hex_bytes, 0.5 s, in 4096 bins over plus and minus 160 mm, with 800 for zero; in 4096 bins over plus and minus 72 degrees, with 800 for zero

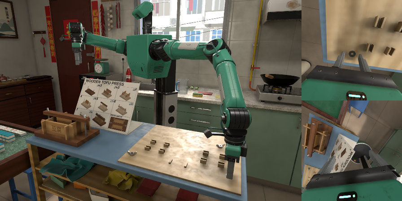R -466 104 1287, 0 100 0, -21 -1 98, 110. L 297 447 628, 1 100 0, 41 0 91, 44. Base. Camera 476, 0 27 96, 100 0 0

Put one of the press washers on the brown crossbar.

80080080080080080000080281482A7F880D800999800800800
